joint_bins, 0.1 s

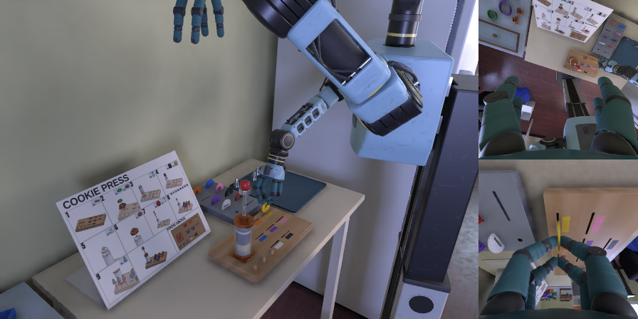R joints 43 58 -89 105 63 -38 -112, 378 -167 88, 12 38 -92, -95 31 1, 0, tips 19 -5 130, 19 7 131, -19 4 130, -19 -6 130. L joints 136 35 -100 76 -56 115 -44, 449 194 669, 0 0 -100, 0 -100 0, 112, tips 19 66 131, 19 -66 131, -19 -66 131, -19 66 131. Torso joints 888. Base. Camera 119 920 745, 28 -87 -41, -95 -32 2

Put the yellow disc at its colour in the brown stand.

127 127 128 126 128 129 127 0 128 128 128 128 128 128 128 128 128 128 128 128 128 128 128 128 128 128 128 255 128 128 128 128 128 128 128 128 128 128 128 128 128 128 128 128
